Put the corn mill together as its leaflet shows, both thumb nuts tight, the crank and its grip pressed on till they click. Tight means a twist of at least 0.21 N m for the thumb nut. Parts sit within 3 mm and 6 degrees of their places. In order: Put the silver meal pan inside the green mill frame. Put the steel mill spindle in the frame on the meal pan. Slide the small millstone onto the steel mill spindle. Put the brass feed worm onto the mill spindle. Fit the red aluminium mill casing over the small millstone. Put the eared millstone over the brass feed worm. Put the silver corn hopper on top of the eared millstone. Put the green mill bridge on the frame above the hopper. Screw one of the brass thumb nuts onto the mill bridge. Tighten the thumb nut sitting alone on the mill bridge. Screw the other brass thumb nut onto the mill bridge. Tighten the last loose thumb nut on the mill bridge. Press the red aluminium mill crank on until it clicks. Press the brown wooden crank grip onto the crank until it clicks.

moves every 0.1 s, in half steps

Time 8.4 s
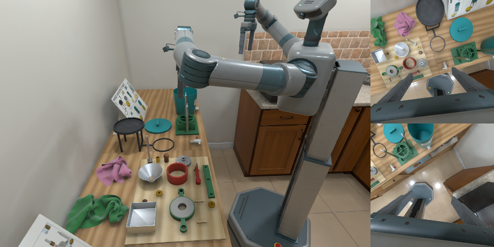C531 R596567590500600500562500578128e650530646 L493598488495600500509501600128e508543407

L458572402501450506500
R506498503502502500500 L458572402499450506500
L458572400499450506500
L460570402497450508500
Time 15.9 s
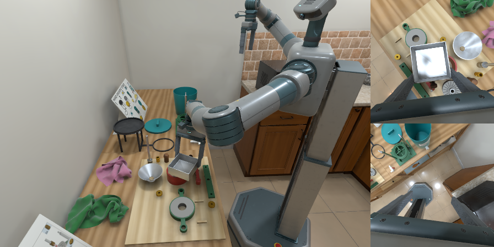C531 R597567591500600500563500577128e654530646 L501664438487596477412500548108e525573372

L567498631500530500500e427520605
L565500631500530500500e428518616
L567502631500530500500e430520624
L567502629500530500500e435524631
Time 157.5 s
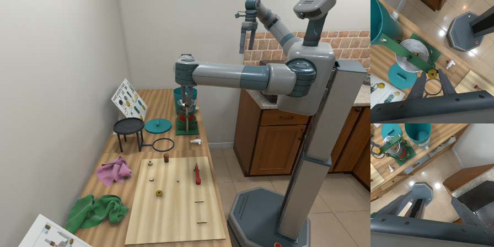C531 R597567592500600500563500577128e654529646 L500636541500600500572500430040e501560457

L503498496
hold
L503498496500524500460
L501498496500568500500
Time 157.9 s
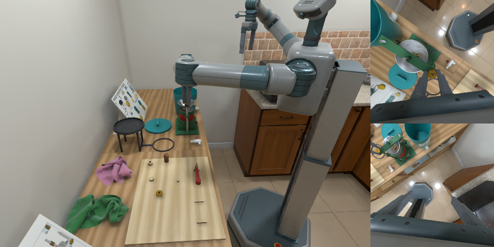C531 R597567592500600500563500577128e654529646 L500636541501600500567499426029e501560457

L500498498500608500500
L500498498502632500500
L502498498502642500500
L503498496500644500500
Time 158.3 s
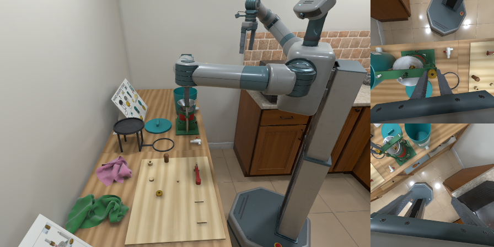C531 R597567592500600500563500577128e655529646 L500636542500600499502499400029e501561457

L503498496500646500500
L503498496500646500500e500500500
L503498496500646500500
L501498494500646500500
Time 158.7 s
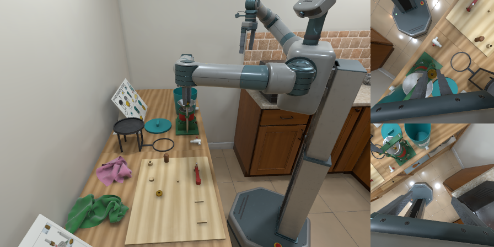C531 R597567592500600500563500577128e655529646 L500636542500600500428499431029e501561457

L501498494500646500500
L501498494500646500500
L501498494500646500500
L501498494498646500500
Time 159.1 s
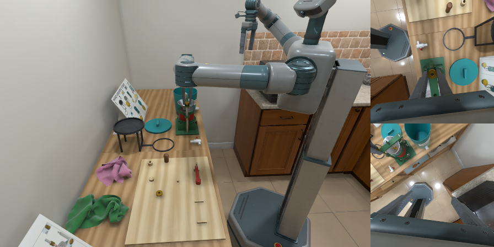C531 R597567592500600500563500577128e655528646 L500636542499600500400499505029e501562456

L501498494498646500500
L501498494498646500500
L499498494498646500500
L499498494498646500500
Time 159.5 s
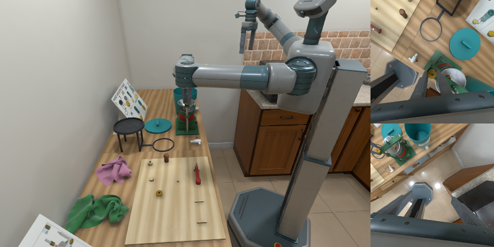C531 R597567592500600500563500577128e655528646 L500636542500600500436499577029e501563456

L499498494498646500500
L499498494500646500500
Re496502499 L497498493500646500500e501498504
L497498495498646500500
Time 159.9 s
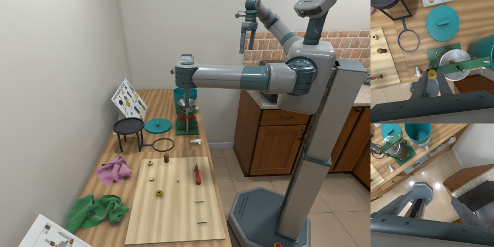C531 R597567592500600500563500577128e655529646 L501636542500600501513499599029e501563456

L497498495500646502500
L497500495500644502500
L497500495500644502500
L496500497500646502500
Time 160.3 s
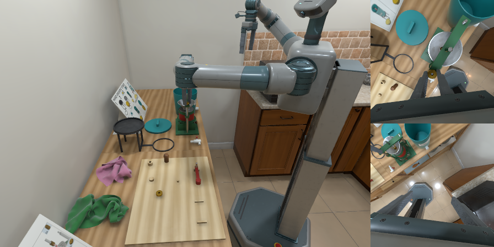C531 R597567592500600500563500577128e655529646 L500636541500600500581499559029e501563456

L496500497500622502500
L498500498500578502500
hold
hold
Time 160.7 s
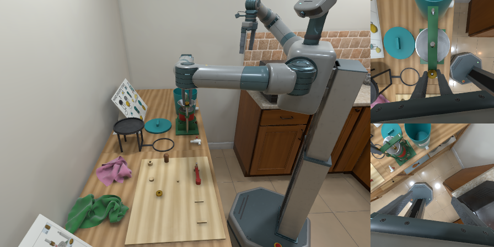C531 R597567592500600500563500577128e655529646 L500636541500600500598500519029e501564456

hold
hold
L498500498500456502515
L498500498500410502511
